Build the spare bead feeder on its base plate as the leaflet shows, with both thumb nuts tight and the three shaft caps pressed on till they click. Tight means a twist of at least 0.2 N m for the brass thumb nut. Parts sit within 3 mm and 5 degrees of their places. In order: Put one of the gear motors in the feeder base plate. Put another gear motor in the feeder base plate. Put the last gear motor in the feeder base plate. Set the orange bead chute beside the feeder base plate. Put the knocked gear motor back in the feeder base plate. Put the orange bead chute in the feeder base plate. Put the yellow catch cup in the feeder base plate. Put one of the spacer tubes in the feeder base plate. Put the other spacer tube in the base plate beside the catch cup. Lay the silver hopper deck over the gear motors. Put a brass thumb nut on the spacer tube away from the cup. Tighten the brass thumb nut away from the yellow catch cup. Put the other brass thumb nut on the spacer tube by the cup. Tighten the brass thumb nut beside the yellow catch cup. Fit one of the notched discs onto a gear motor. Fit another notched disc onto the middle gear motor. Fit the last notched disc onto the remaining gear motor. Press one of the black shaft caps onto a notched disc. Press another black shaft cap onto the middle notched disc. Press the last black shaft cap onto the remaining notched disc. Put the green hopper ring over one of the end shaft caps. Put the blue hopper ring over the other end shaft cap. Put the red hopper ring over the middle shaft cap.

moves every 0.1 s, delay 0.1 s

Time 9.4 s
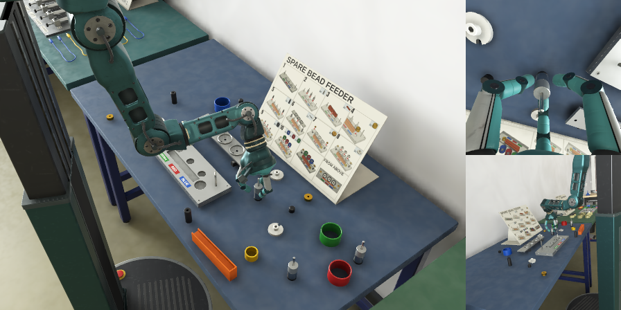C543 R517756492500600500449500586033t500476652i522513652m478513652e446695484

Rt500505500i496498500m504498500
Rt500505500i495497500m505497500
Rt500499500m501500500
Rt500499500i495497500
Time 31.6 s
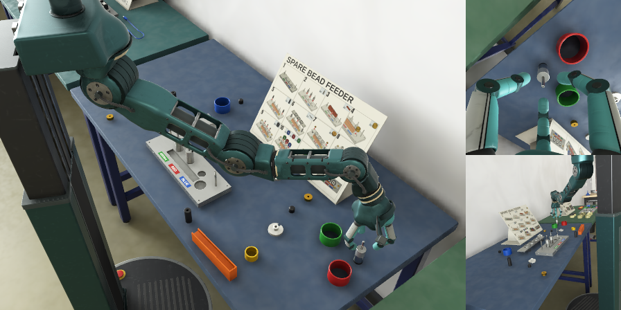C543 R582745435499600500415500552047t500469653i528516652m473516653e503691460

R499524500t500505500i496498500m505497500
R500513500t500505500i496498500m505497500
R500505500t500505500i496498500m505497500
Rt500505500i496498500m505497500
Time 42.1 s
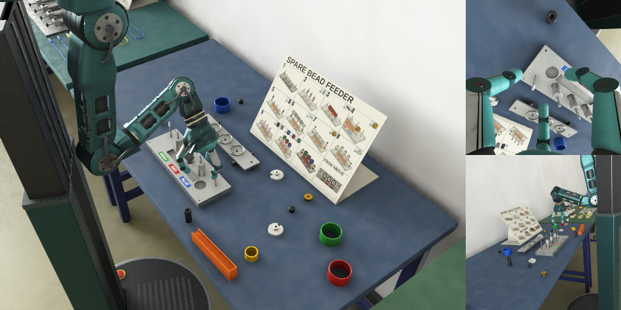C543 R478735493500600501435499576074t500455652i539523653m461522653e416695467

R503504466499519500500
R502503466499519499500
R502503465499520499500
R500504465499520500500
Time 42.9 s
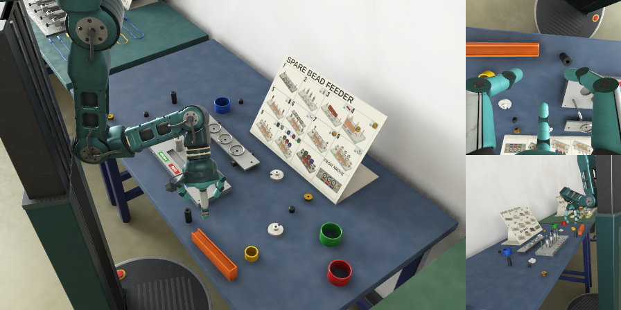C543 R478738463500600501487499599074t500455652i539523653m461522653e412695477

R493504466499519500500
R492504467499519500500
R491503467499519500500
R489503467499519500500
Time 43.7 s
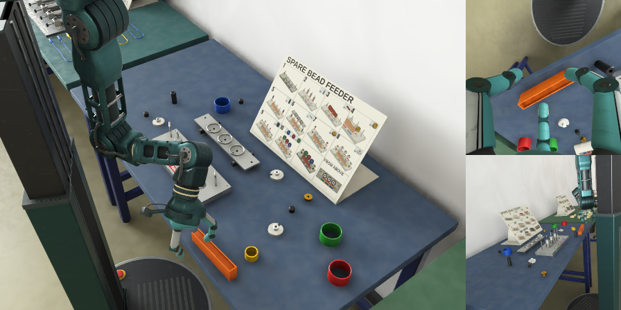C543 R470742434501600501545499590074t500455652i539523653m461522653e422697483

R482503470499519500500
R481503471499519500500
R480503472499519501500
R479503472500519501500
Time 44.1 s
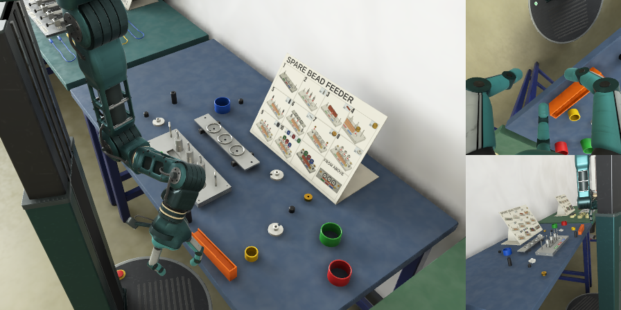C543 R462743421501600501568499573074t500455652i539523653m461522653e428697480

R479503472500519501500
R479503473499519501500
R478503473499520501500
R477503474500520500500
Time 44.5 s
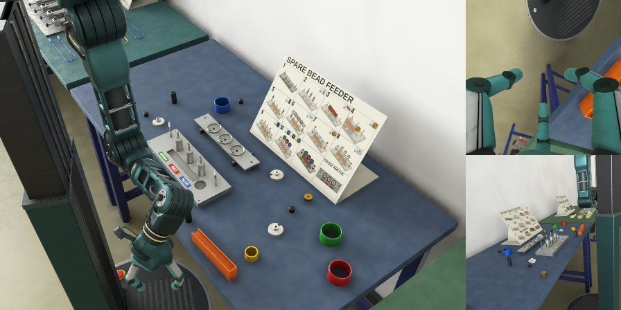C543 R453745409500600500586499551074t500455652i539523653m461522653e433697473

R478503476500518500500
R480503478499516501500
R484502482499514501500
R488501486500510501500
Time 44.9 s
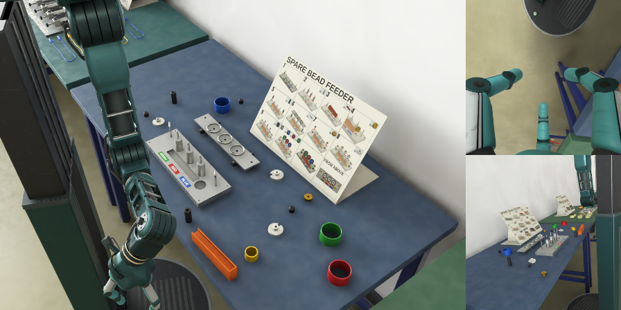C543 R443746398501600500597499525074t500455652i539523653m461522653e436696464

R492501492500506501500
hold
hold
hold
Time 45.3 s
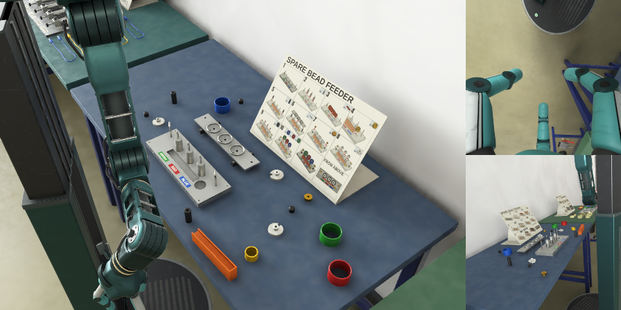C543 R440747394500600500599500515074t500455652i539523653m461522653e437695459

hold
B500500501
B500500509
B500500522
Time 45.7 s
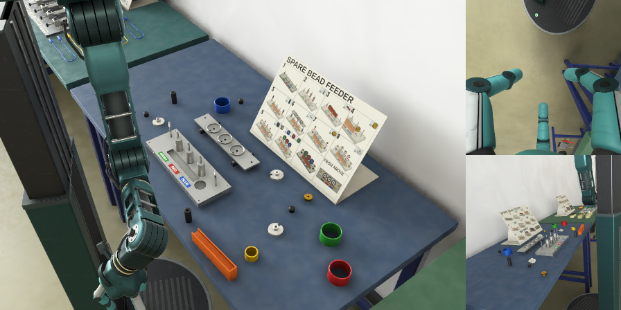C543 R440747394500600500599500515074t500455652i539523653m461522653e437695459

B500500537
B500500550
R501500501 B500500561
B500500567
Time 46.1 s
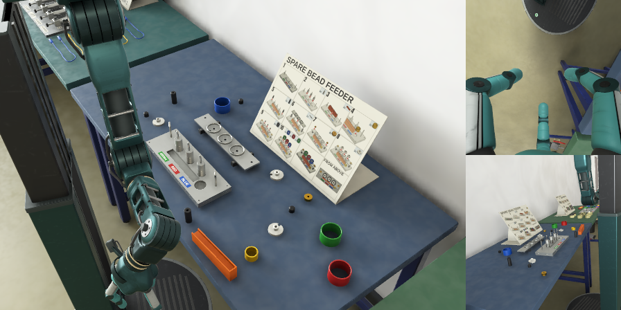C543 R448747398500600500597500525074t500455652i539523653m461522653e438695462

B500500572
B500500573
B500500572
B500500566
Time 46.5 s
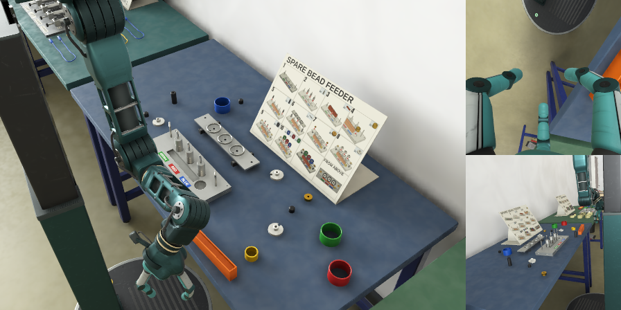C543 R463747407500600500589500545074t500455652i539523653m461522653e440695468

B500500558
B500500547
B500500534
R500500499 B500500520
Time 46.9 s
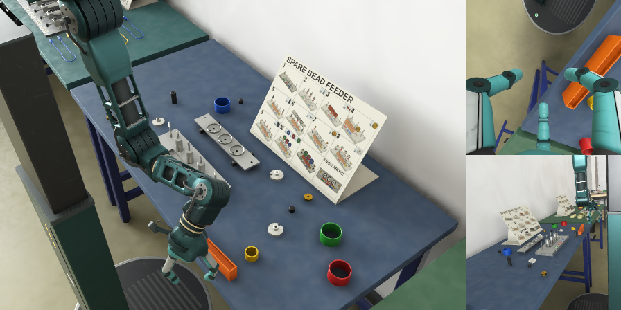C543 R474747418500600500580501560074t500455652i539523653m461522653e440695473

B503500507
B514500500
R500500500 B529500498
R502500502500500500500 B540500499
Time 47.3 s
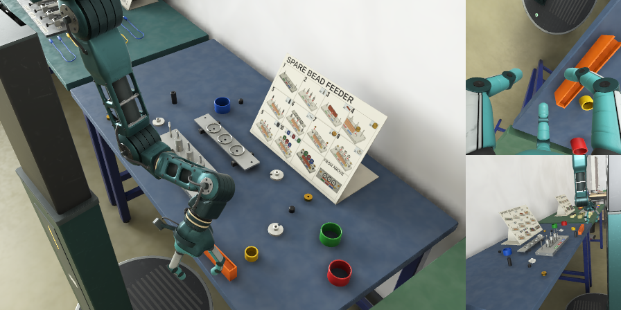C543 R477747421500600500578500563074t500455652i539523653m461522653e442695476

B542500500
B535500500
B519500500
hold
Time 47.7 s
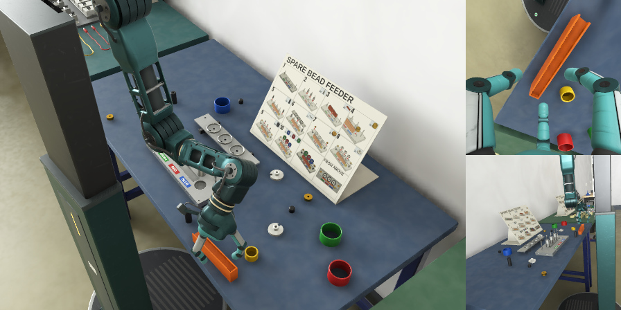C543 R491747433499600500578501563074t500455652i539523653m461522653e454695487

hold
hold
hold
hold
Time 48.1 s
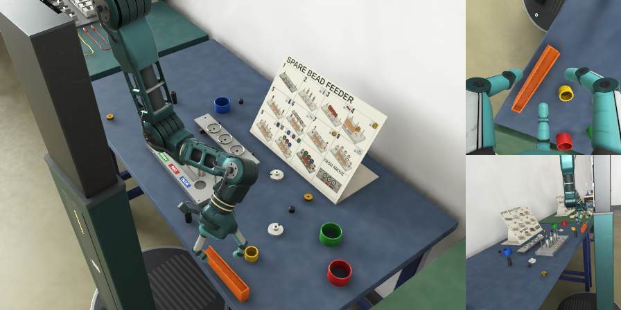C543 R490747432500600500578499563074t500455652i539523653m461522653e455695487

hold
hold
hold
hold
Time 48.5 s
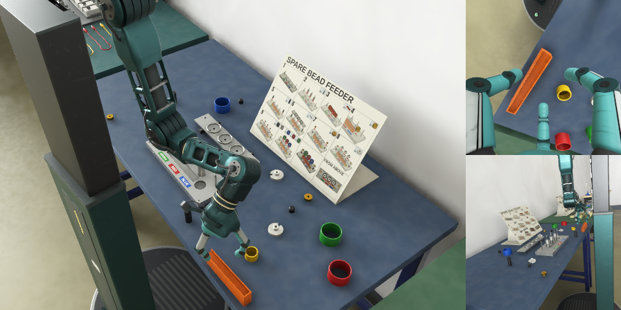C543 R491747433500600500578500563074t500455652i539523653m461522653e455695487

R500507493
R500514487500501500500
R500522485
R499526486500502500500
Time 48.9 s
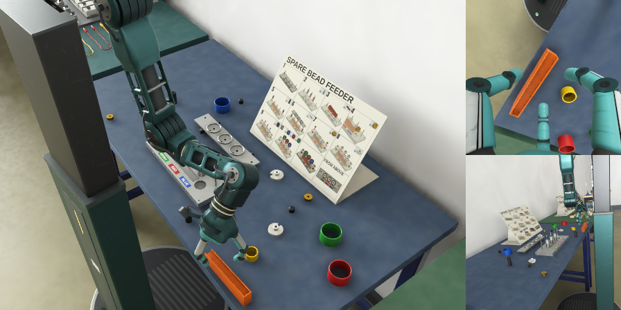C543 R490750430500600500578500562074t500455652i539523653m461522653e456694486

R499524491
R500518496
R500510500
R500503501
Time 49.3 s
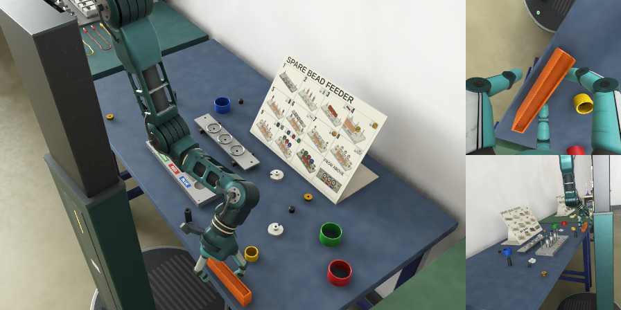C543 R490760426500600501579500561074t500455652i539523653m461522653e458693483

hold
hold
R500500498
R501500496
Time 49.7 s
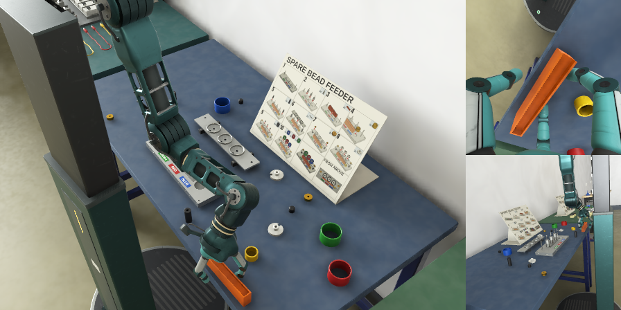C543 R490761426500600500579500561074t500455652i539523653m461522653e458693483

hold
hold
hold
Rt500517501i489494500m510494500
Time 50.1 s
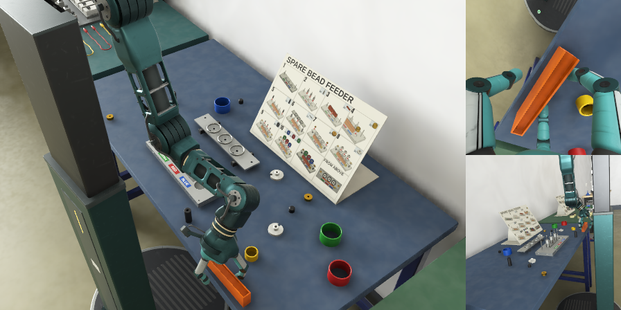C543 R491761425500600501579500561074t500455652i539523653m461522653e459693482

Rt500509505
Rt500510504
Rt500515501
Rt500520498
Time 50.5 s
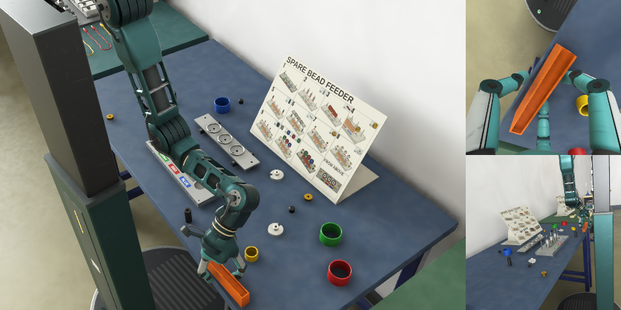C543 R491761425500600500579500561053t500466657i530517653m470517653e459693482

Rt500521496
Rt500518495
Rt500524490i499499499m502499499
Rt500527487i498499499m504498499
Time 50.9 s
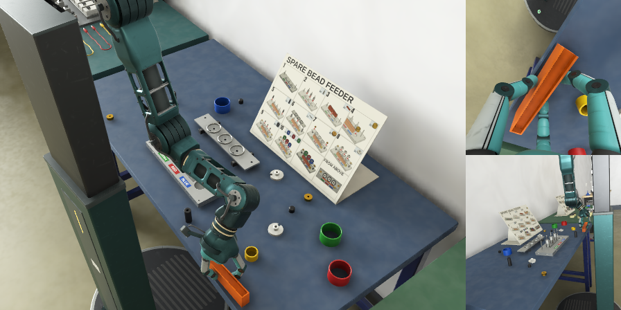C543 R490761425500600500579500561042t500481656i530517653m470517653e459693482

Rt500530483i497498498m505497499
Rt500530482i495497498m507496498
Rt500530482i494496498m509495498
R500498500t500530481i492495498m510494498
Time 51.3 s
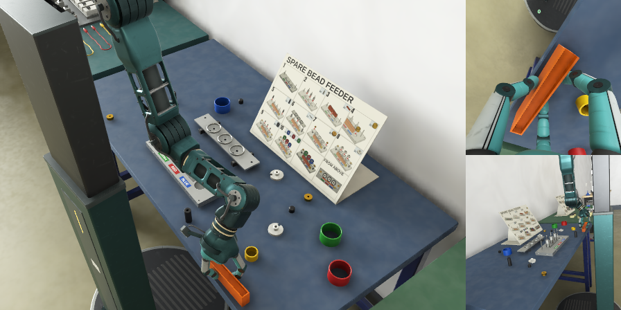C543 R491761425500600500579500561041t500483656i530517652m470518653e459693482

R500491500
R500484500
R500483500
R500485500499500500500
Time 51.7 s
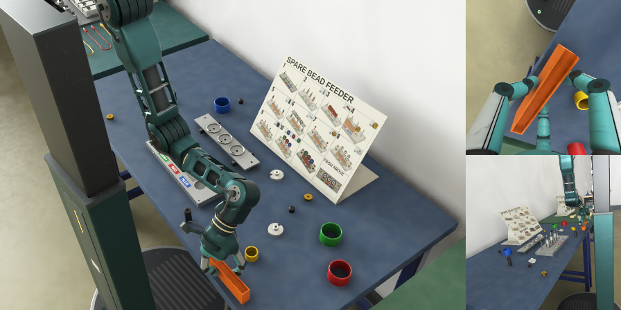C543 R491756425500600500579500561041t500483655i530517652m470517653e459693482

R500491500
hold
hold
B499500501
B494500508
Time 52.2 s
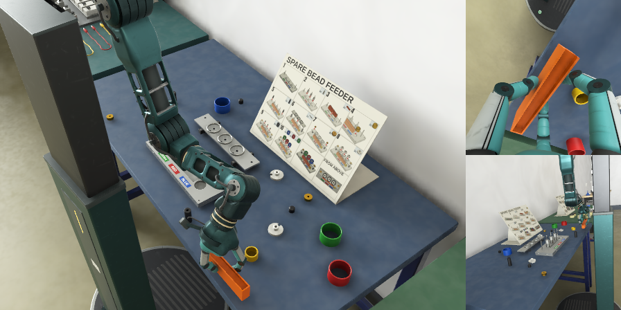C543 R491753425500600500579500561041t500483655i530517652m470517653e458693483

B484500521
B472499535
B460498549
R497499498 B451497559
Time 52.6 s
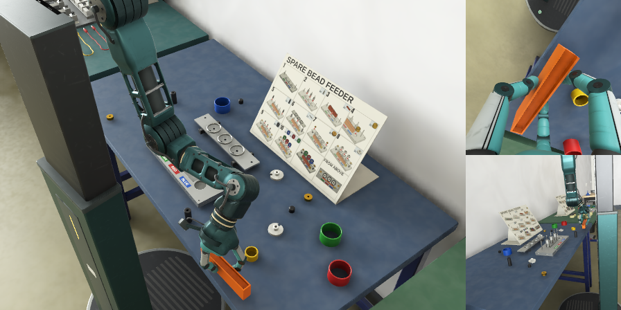C543 R490753425500600499576501565041t500483655i530517652m470517653e454693480

B446497566
B442496571
B441496573
B442496570
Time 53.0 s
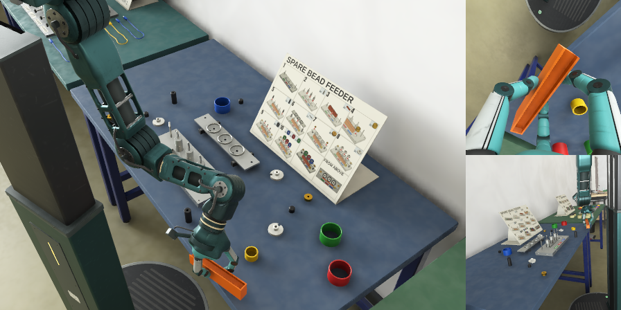C543 R485753421500600499562500579041t500483655i530517652m470517653e439693469

B446497565
B453497558
B462498547
B472499533
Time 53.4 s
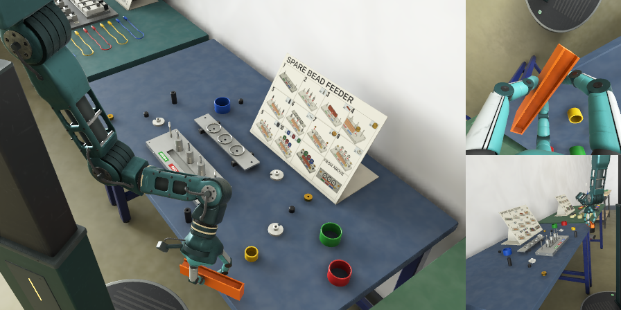C543 R481753417500600500545500589041t500483655i530517652m470517653e426693455

B484499519
hold
R501500502
hold
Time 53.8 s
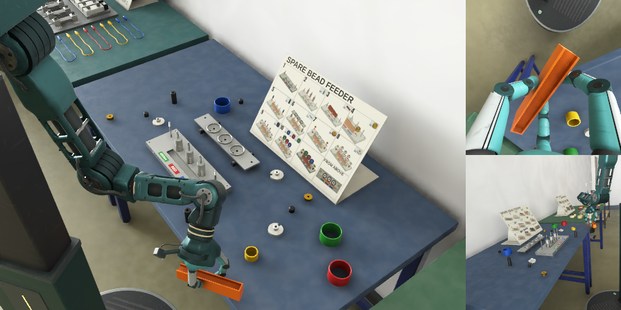C543 R480753415500600500538500592041t500483655i530517652m470517653e423693449

hold
hold
R498498506500496500500
R496496515500491500500
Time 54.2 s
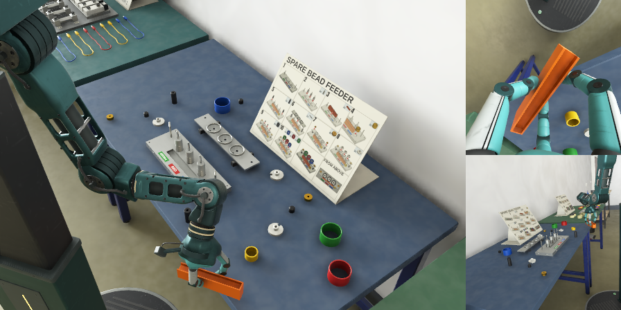C543 R480753416500600500539500592041t500483655i530517652m470517653e423693450

R494495524500486500500
R493494530500482500500
R492493531500481500500
R492493530500481500500
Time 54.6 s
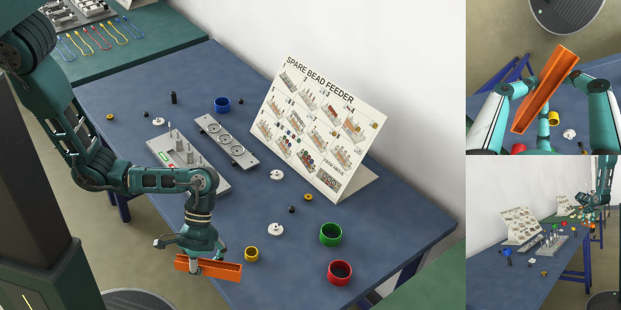C543 R478751425500600499520501598041t500483655i530517652m470517653e416695453

R492493530500481500500
R493493530501481500500
R493494531501481500500
R492494531501481500500
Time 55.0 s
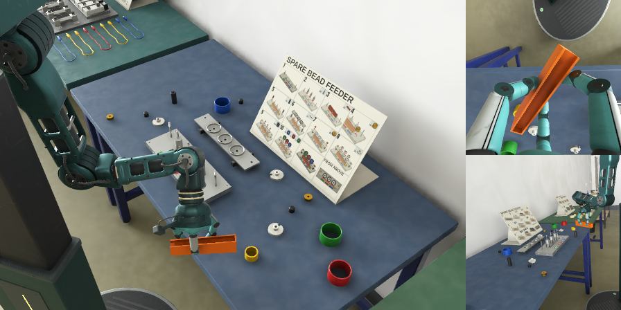C543 R474748438500600499491501600041t500483655i530517652m470517653e407697456

R492493531500482500500
R493493531500482500500
R493493530501481500500
R493493530501481500500
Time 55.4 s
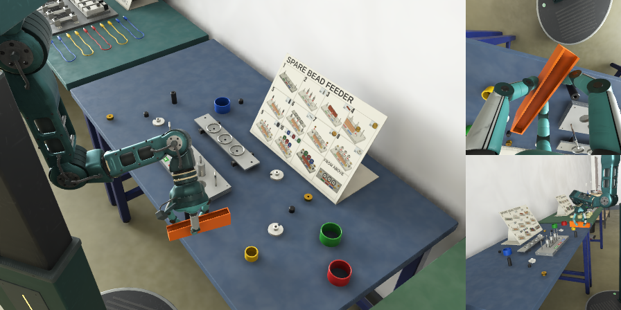C543 R471745452500600499464501593041t500483655i530517652m470517653e400697457

R492493531501481500500
R492493532501481500500
R493494531501481501500
R493494530500481501500
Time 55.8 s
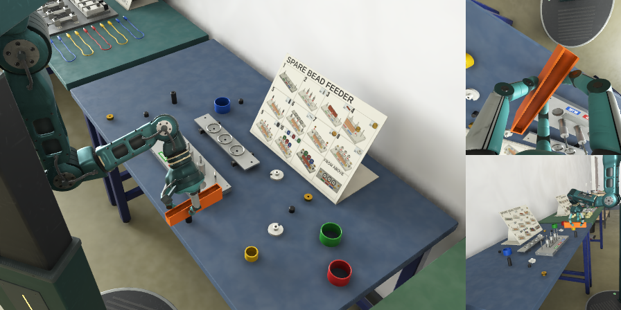C543 R468742465501600499438501579041t500483655i530517652m470517653e397697455

R493493531500481500500
R493493531501481500500
R493493531501481500500
R493493531501481500500
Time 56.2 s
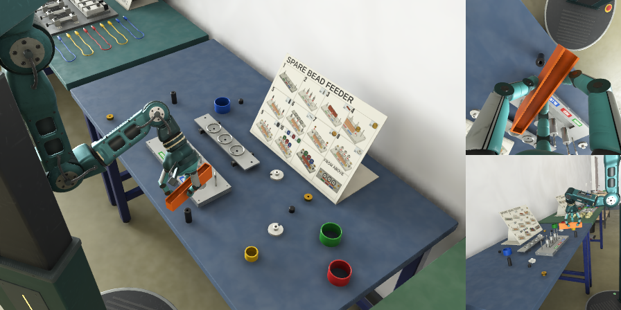C543 R465739479500600499418501558041t500483655i530517652m470517653e396697455

R492493531501481500500
R492493531501481501500
R493493531501481501500
R493493531500481500500
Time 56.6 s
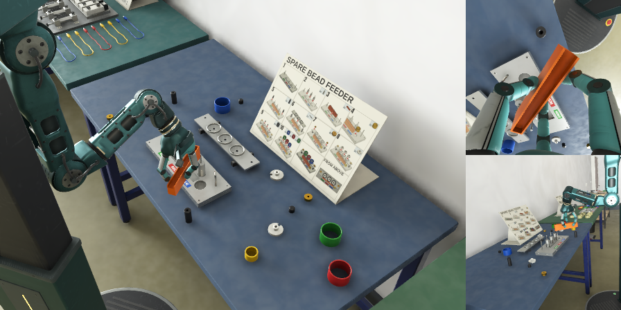C543 R461736492500600499405500532041t500483655i530517652m470517653e398697455

R493493531500482500500
R492493530501482500500
R493493531501481500500
R493493531501481500500
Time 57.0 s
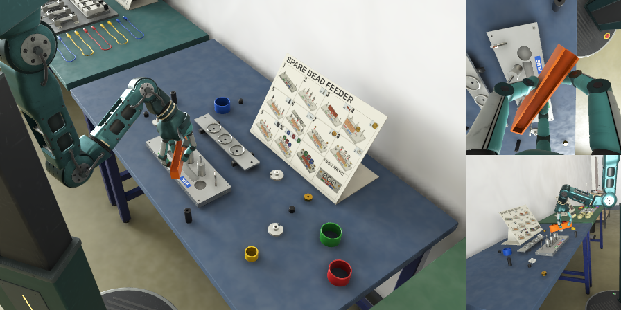C543 R458733506500600499400501505041t500483655i530517652m470517653e401697459

R492494531501481501500
R492496531500481501500
R493499532500481500500
R493504530501481500500
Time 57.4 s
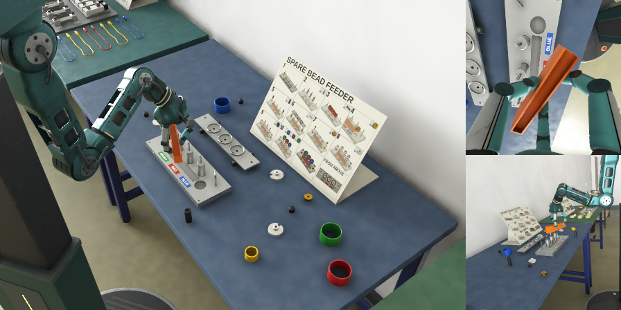C543 R455731519500600499403500476041t500483655i530517652m470517653e404697464

R494512525501481500500
R495521519501482501500
R497529511501487501500
R499534504501493500500
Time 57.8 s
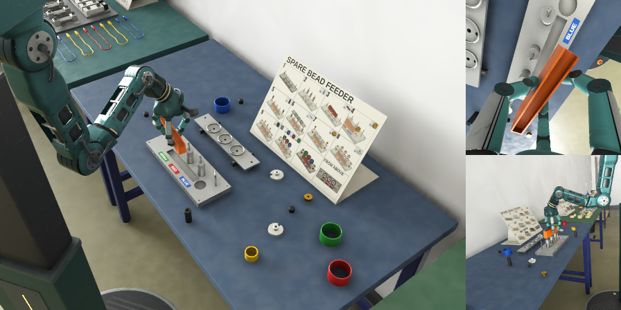C543 R452736530500600499414500450041t500483655i530517652m470517653e405696467

R500531500
R500524499
R500513499
hold
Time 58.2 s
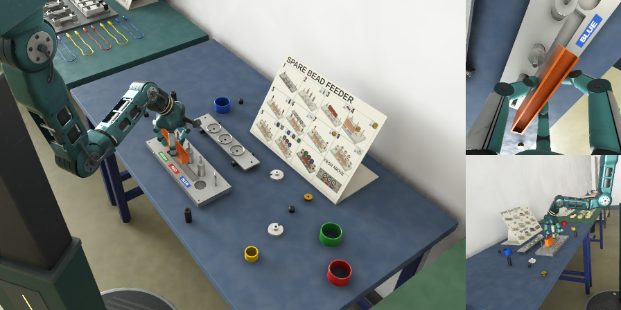C543 R452749532500600499417500444041t500483655i530517652m470517653e404696465

hold
hold
R504502497500499500500
R506504495500498500500
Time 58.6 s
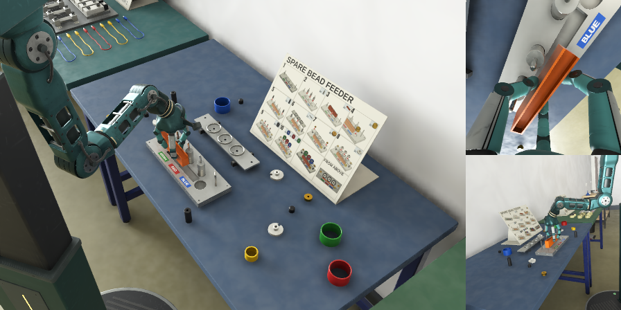C543 R452750531500600500417500444041t500483655i530517652m470517653e404696465

R505505496
R502505499
hold
hold
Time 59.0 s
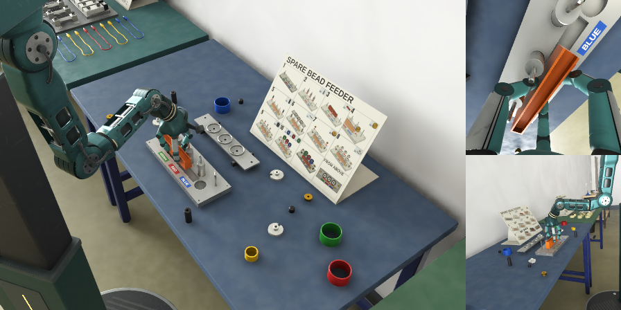C543 R454753530500600500418500443041t500483655i530517652m470517653e404696465

hold
R500501497501500496500
R501502495502500492500
R500503495503500491500
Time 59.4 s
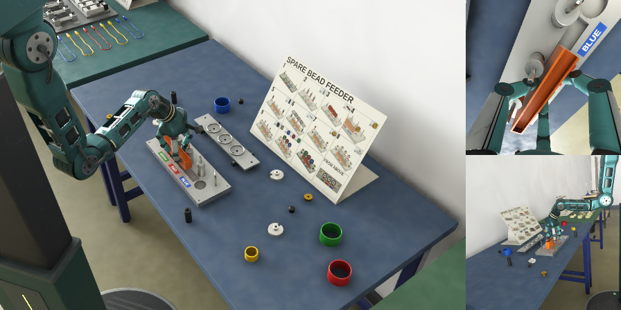C543 R454753530504600501418504443041t500483655i530517652m470517653e403697464

R499503497503500491500
R498505498502501494500
R498506500
R496504502499500500500
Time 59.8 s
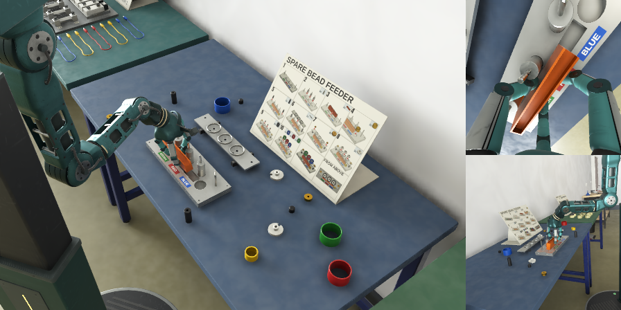C543 R454754528515599504418514444041t500483655i530517652m470517653e400697459

R494502502
R497502502497500503500
R500503502495500506500
R503503503494500507500
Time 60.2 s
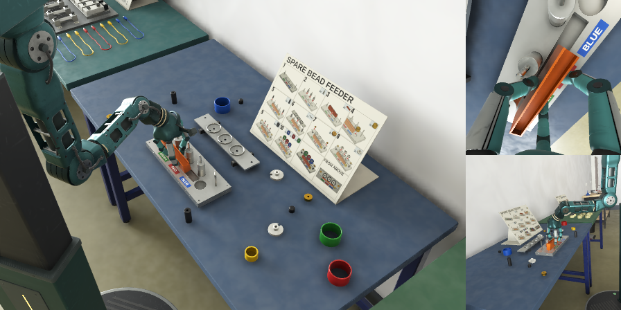C543 R453755529511599502418510444041t500483655i530518653m470517653e400697459

R504503503495500507500
R504504502497500505500
R503504500500500503500
R502506498502500501500
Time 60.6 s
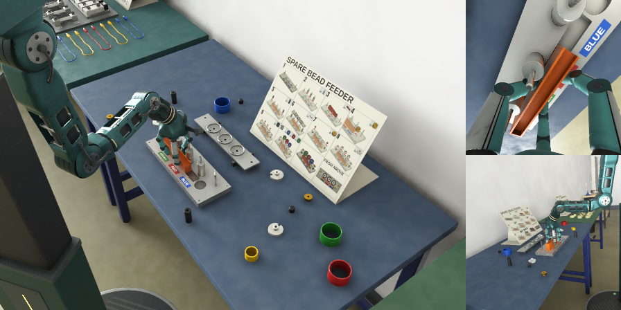C543 R454756530501600498418500443041t500483655i530518653m470517653e404696465

R502507498501500500500
R502505498500500500500
hold
R501504499
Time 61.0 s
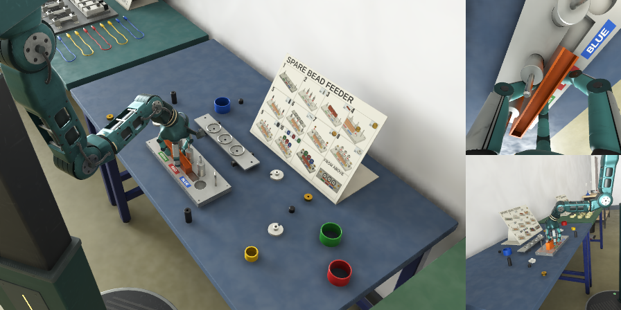C543 R454757530499600501418500443041t500483655i530518653m470517652e404696464

hold
R501503499
R501497499
R501490498
R501484499
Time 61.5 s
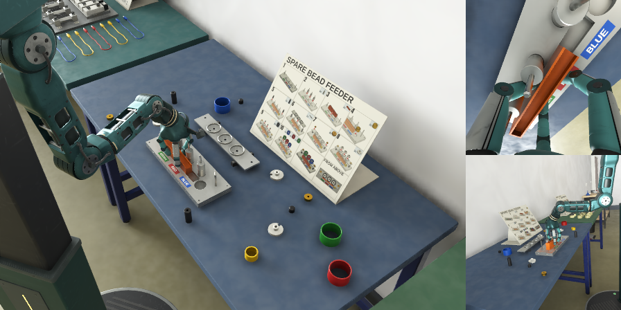C543 R454756530500600500418500443041t500483655i530518653m470517653e404697464

R500483500
R499493501
R499503500
hold
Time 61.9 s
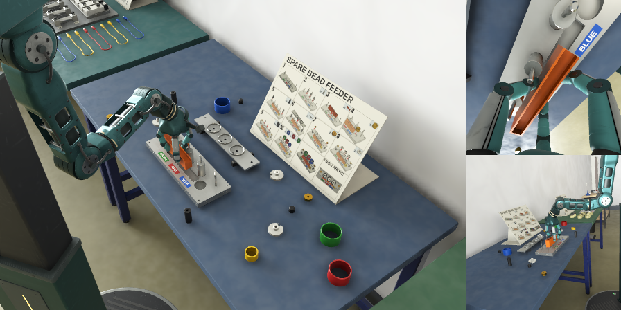C543 R455751529500600500418500443041t500483655i530518652m470517653e404697464

hold
R501500500
hold
hold
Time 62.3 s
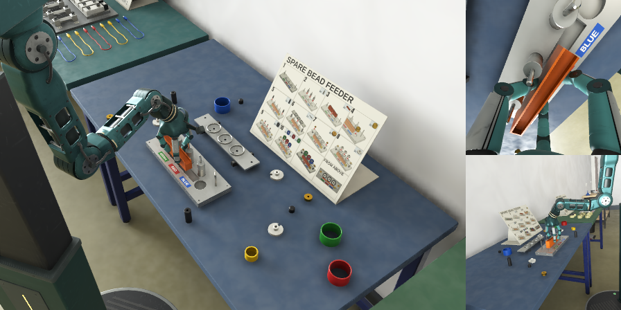C543 R455752529500600499418500443041t500483655i530518652m470517653e404697464

R502500498499500499500
R503500497497500498500
R503501497
R501503499
